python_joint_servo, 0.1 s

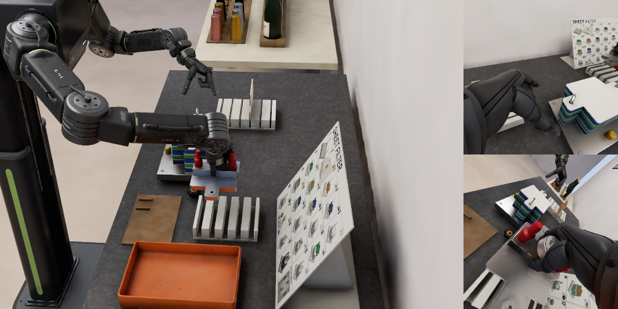R joints 71 52 -86 75 119 -65 -81, 533 -253 960, 1 0 -100, -1 100 0, 30, tips 16 21 106, 21 64 106, 3 64 104, -10 75 102, -23 77 91. L joints -5 37 -8 123 51 -56 37, 441 157 964, -1 -64 -77, -100 1 0, 59, tips 12 10 103, 13 -87 105, 5 -36 63, -8 -34 56, -18 -32 50. Torso joints 820. Base. Camera 698 -1558 1882, -8 83 -56, 100 8 -1
right.servo_j([1.238, 0.907, -1.503, 1.303, 2.074, -1.131, -1.408])
right.gripper.move(0.030)
right.move_thumb(0.016, 0.021, 0.106)
right.move_index(0.021, 0.064, 0.106)
right.move_middle(0.003, 0.064, 0.104)
right.move_ring(-0.010, 0.075, 0.102)
right.move_little(-0.023, 0.077, 0.091)
left.servo_j([-0.084, 0.644, -0.145, 2.143, 0.896, -0.979, 0.650])
left.gripper.move(0.059)
left.move_thumb(0.012, 0.010, 0.103)
left.move_index(0.013, -0.087, 0.105)
left.move_middle(0.005, -0.036, 0.063)
left.move_ring(-0.008, -0.034, 0.056)
left.move_little(-0.018, -0.032, 0.050)
torso.move(0.820)
base.move(0.000, 0.000, 0.000)

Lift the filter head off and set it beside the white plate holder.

right.servo_j([1.187, 0.859, -1.484, 1.111, 2.105, -1.174, -1.564])
right.gripper.move(0.015)
right.move_thumb(0.018, 0.051, 0.094)
right.move_index(0.020, 0.049, 0.103)
right.move_middle(0.004, 0.050, 0.100)
left.servo_j([-0.088, 0.645, -0.143, 2.142, 0.897, -0.976, 0.647])
left.move_thumb(0.013, 0.010, 0.104)
left.move_index(0.013, -0.089, 0.104)
left.move_middle(0.005, -0.037, 0.063)
left.move_ring(-0.008, -0.034, 0.055)
torso.move(0.821)
